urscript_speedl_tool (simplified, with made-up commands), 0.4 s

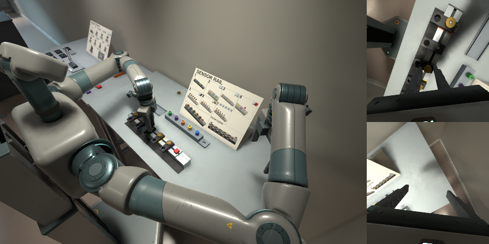R 276 570 394, 0 100 0, 7 0 -100, 128. L -185 735 691, 0 100 0, 22 0 98, 36. Base. Camera 814, -1 71 70, 100 1 0

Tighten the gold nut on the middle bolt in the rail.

right: speedl(in_tool([0.000, 0.000, 0.000, 0.00, 0.00, 0.00]), a=5)
right: rq_move(0)
left: speedl(in_tool([0.002, -0.001, -0.012, 0.00, 0.00, 0.00]), a=5)
left: rq_move(175)
set_base([0.000, 0.000, 0.000])
